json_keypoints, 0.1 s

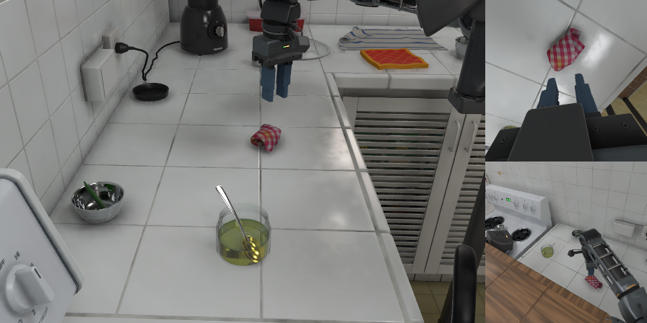R 687 -105 1039, 2 -1 -100, -80 -61 -1, 28. Camera 730 859 1432, 2 -86 -51, -100 -3 1
{"arm": {"points": [684.3, -103.4, 1158.5, 705.8, -90.3, 1038.7, 667.3, -119.7, 1038.4]}}

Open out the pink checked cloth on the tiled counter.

{"arm": {"points": [673.9, -115.6, 1159.5, 693.2, -101.3, 1039.4, 654.4, -130.2, 1039.5]}}
